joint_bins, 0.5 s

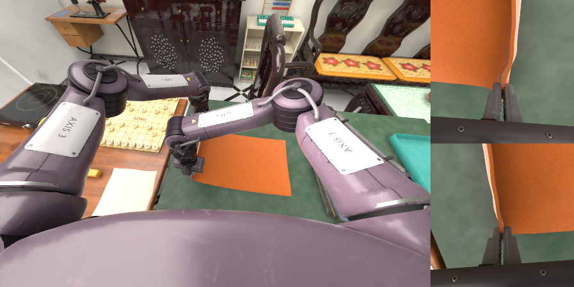R joints 87 -9 -110 87 -71 -3 16, 352 111 813, 0 0 -100, -17 -99 0, 3. L joints 92 9 -123 60 -57 17 -43, 599 74 814, 5 -7 -100, 17 98 -6, 4. Torso joints 716. Base. Head 2 58. Camera 126 5 1412, 53 2 -85, 4 -100 0

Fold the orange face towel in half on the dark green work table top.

142 171 141 183 123 123 136 11 141 120 142 149 118 110 152 10 128 128 128 128 128 128
